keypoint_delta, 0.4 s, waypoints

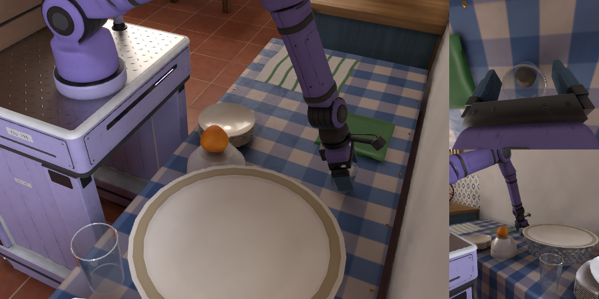R 316 769 800, 39 91 -12, -30 0 -95, 94. Camera 821, 0 65 76, 100 0 0

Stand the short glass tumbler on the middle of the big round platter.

R501503502498501493501499502
